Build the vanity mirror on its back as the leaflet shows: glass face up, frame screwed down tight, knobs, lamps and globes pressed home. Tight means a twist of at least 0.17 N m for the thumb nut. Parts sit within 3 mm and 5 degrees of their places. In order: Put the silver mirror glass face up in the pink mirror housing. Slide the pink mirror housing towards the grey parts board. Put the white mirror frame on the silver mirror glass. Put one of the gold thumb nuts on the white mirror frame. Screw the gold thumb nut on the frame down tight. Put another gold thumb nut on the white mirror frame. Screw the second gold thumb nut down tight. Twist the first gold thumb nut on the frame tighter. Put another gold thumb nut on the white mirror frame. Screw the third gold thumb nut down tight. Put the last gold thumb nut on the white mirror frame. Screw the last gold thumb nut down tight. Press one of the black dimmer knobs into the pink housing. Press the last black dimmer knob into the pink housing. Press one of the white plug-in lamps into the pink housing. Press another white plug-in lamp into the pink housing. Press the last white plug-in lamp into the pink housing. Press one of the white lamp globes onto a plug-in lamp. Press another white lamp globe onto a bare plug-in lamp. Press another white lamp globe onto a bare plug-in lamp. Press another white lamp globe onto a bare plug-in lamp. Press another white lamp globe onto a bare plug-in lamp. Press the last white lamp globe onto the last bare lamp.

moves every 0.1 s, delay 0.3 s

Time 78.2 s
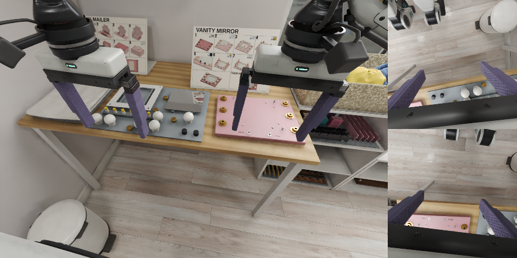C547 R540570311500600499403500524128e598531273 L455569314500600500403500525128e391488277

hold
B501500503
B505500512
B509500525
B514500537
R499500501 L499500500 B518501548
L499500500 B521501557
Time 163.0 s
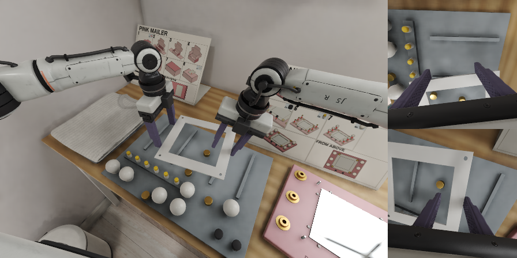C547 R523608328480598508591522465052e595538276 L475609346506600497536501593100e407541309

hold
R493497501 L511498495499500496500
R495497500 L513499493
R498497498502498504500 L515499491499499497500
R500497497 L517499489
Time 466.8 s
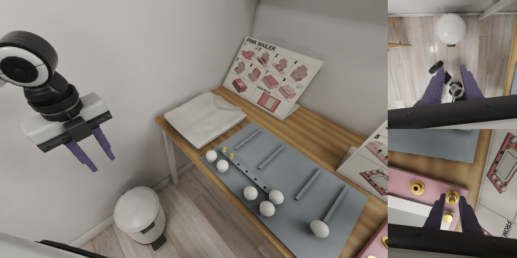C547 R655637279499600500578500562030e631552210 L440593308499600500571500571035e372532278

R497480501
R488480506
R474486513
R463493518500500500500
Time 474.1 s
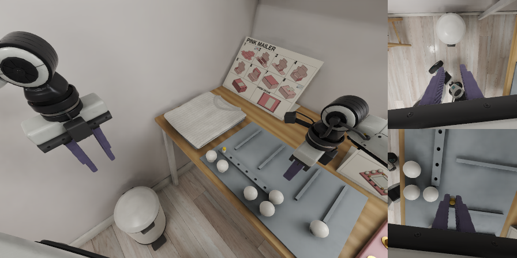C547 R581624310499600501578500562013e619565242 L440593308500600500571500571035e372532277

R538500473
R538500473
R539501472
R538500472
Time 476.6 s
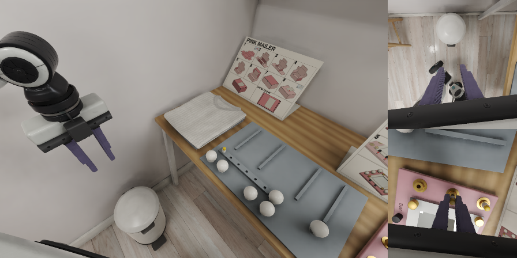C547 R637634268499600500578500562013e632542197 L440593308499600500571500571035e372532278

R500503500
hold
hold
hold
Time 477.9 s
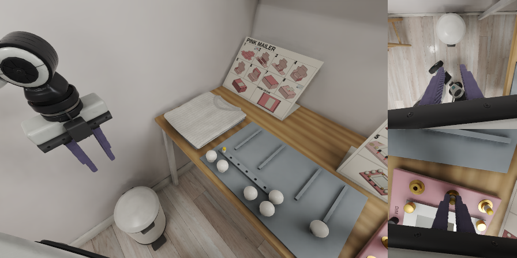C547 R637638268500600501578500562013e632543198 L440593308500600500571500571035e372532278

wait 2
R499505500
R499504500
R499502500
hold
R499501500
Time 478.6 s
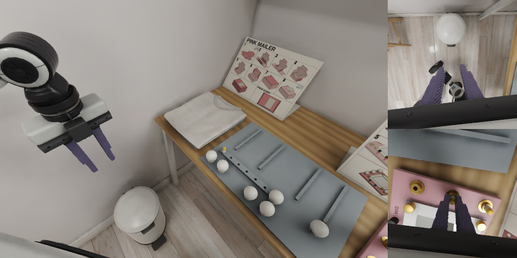C547 R637637268500600501578500562013e632543198 L440593308500600500571500571035e372532278

R499500500
hold
hold
R499499500
hold
hold
R499499500500500500517
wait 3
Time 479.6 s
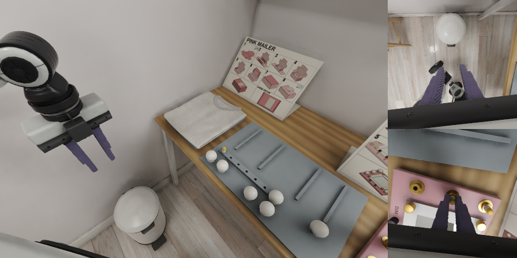C547 R637637268500600501578500562013e632543198 L440593308499600500571500571035e372532278

R501497500
R501492500
R499485501
R497479502
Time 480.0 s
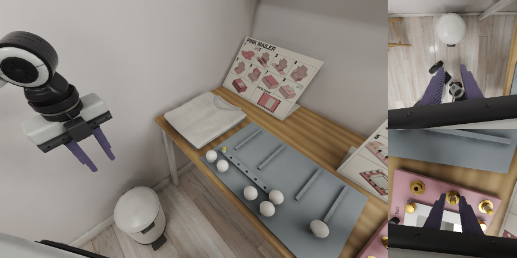C547 R636637268500600501578500562030e632543198 L440593308499600500571500571035e372532278

R489480509
R477486518
R467493525
R464497528
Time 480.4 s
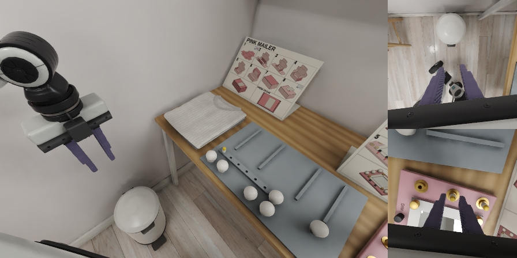C547 R635630269500600501578500562030e632541197 L440593308499600500571500571035e372532278

R462499528
R462500528
R461501528
R461501529
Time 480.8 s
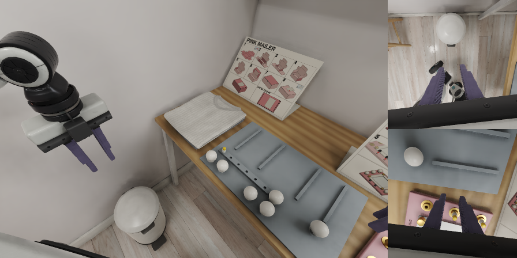C547 R619627282500600500578500562030e632551208 L440593308499600500571500571035e372532278

R462500529e489516537
R463500528
R463500528
R463500528
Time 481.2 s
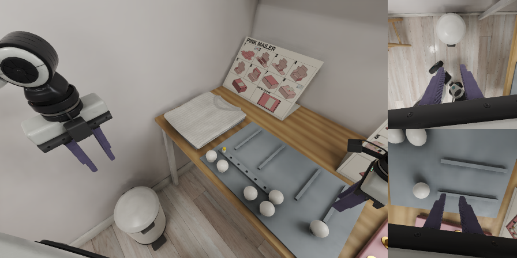C547 R604627293500600500578500562030e629559220 L440593308499600500571500571035e372532278

R462500528
R462500529
R462501528
R463501528
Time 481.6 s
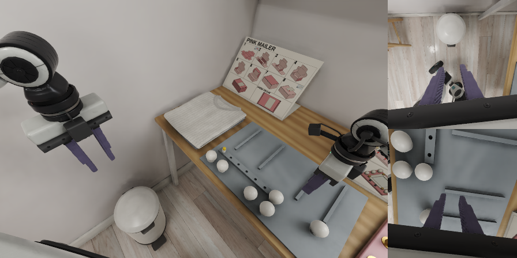C547 R588627306500600500579500562030e622565237 L440593308499600500571500571035e372532278

R463500528
R463499528
R463499528
R463499529
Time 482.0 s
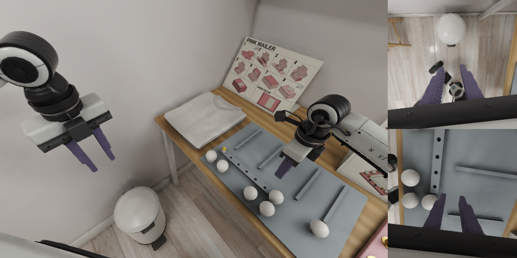C547 R571627319500600500578500562030e611568253 L440593308499600500571500571035e372532278

R463500529
R462500529
R462500528
R462500528
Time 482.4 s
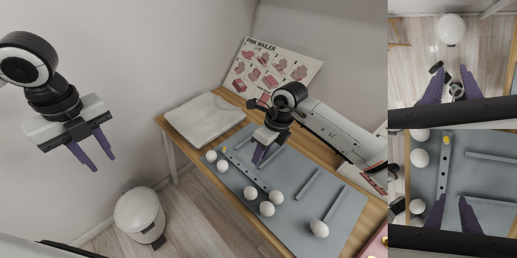C547 R555627332500600500579500562030e596567267 L440593308499600500571500571035e372532278

R465502526
R469504523
R478507516
R491509508
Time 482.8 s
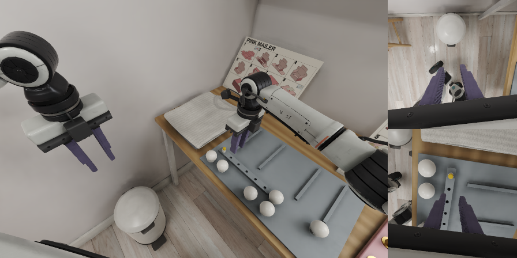C547 R536627345500600499578500562030e572562280 L440593308499600500571500571035e372532278

R499508503
R501504501
hold
hold
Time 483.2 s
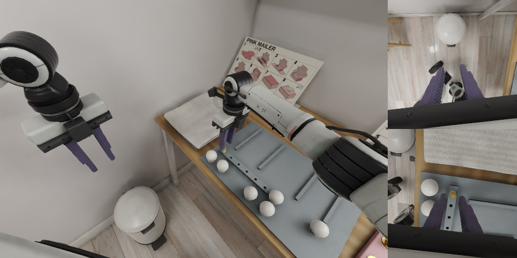C547 R530630350500600500578500562030e563560282 L440593308499600500571500571035e372532278

R500504500
R501509500
R501513500
R500514501500501501500
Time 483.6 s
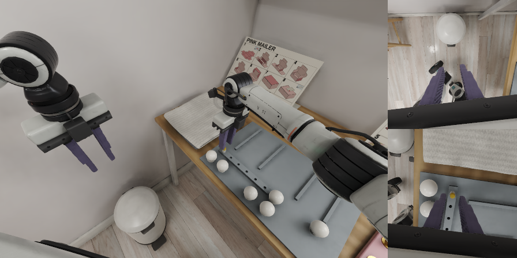C547 R531631350500600501578500562030e563560282 L440593308499600500571500571035e372532278

R500514501
R500512500
R500510500
R499507500
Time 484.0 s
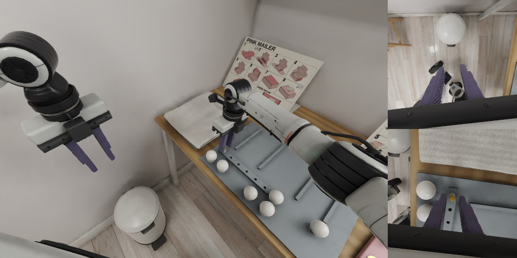C547 R531637350499600500579501561030e562562282 L440593308499600500571500571035e372532278

R500504500
hold
hold
hold
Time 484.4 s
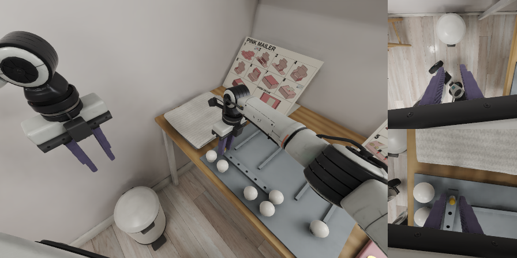C547 R531640350499600500579501561030e560563281 L440593308499600500571500571035e372532278

R500500500500500500470
hold
hold
hold
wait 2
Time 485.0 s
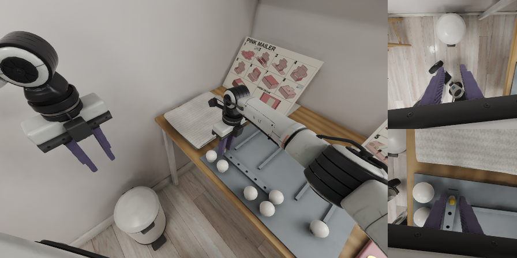C547 R531641350499600500579501561016e561563281 L440593308499600500571500571035e372532278

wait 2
R500494500
R500487500
R500480500
R500476499
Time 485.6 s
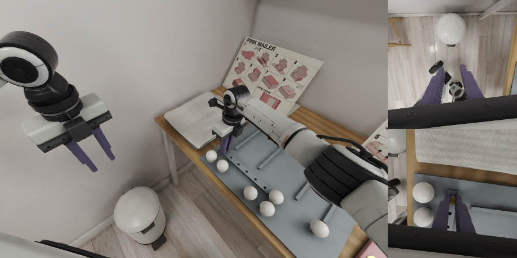C547 R531640350499600500579501561014e561563281 L440593308499600500571500571035e372532278

R503474498
R507475493e515498499
R517483482
R527492471
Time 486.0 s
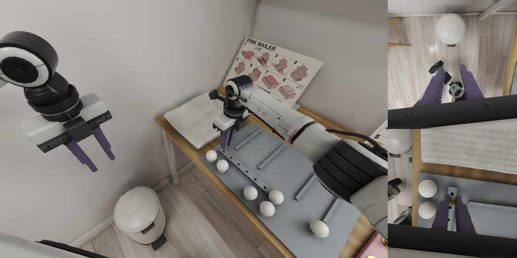C547 R531631350499600501579500561014e564561282 L440593308500600500571500571035e372532278

R533497466
R533500465
R533501464
R534502463
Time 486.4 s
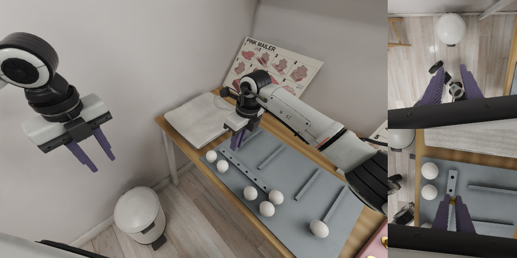C547 R540625341499600502579500561014e578564278 L440593308500600500571500571035e372532277

R535502464
R534502465
R533501465
R533501464
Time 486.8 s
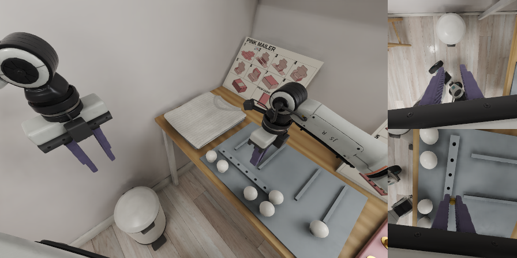C547 R555625325499600502579500561014e597568266 L440593308500600500571500571035e372532277

R533501464
R533501465
R533500465
R534500465
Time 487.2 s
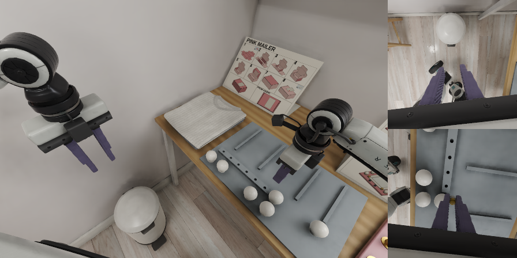C547 R571625307499600501579500561014e615568246 L440593308500600500571500571035e372532277

R534501465
R533500466
R533500466
R533500465
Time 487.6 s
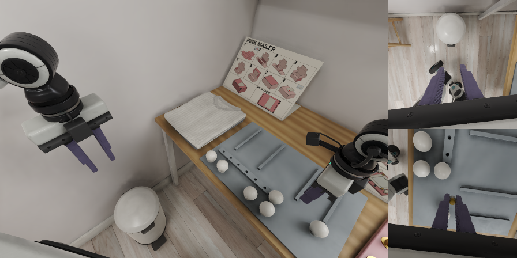C547 R584625293499600501579500561014e624564232 L440593308500600500571500571035e372532277

R533501465
R533501466
R533500466
R533500466
